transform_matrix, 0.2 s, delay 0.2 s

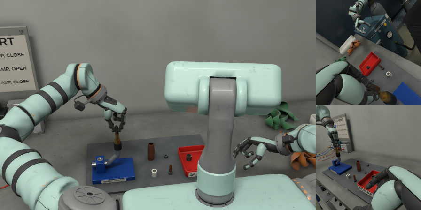R 353 -199 147, -22 73 -64, 96 29 0, 26, tips 13 13 104, 13 66 105, 5 37 62. L 506 156 190, -1 1 -100, 6 100 1, 0, tips 13 -31 105, 14 -48 105, 5 -38 53. Base. Camera -357 172 805, 84 -14 -52, -16 -99 1
right matrix: -0.189 0.957 -0.222 0.353 0.614 0.291 0.734 -0.199 0.766 0.002 -0.642 0.147; gripper: 0.026; thumb: 0.013 0.013 0.104; index: 0.013 0.066 0.105; middle: 0.005 0.037 0.062
left matrix: -0.998 0.057 -0.010 0.506 0.057 0.998 0.015 0.156 0.010 0.014 -1.000 0.190; gripper: 0.000; thumb: 0.013 -0.031 0.105; index: 0.014 -0.048 0.105; middle: 0.005 -0.038 0.053
base: 0.000 0.000 0.000

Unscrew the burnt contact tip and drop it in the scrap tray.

right matrix: -0.189 0.957 -0.222 0.353 0.615 0.291 0.733 -0.199 0.766 0.002 -0.643 0.147; thumb: 0.013 0.012 0.104
left matrix: -0.914 -0.406 0.003 0.505 -0.406 0.914 0.000 0.156 -0.003 -0.002 -1.000 0.190; thumb: 0.015 -0.040 0.102; index: 0.015 -0.040 0.103; middle: 0.005 -0.037 0.053
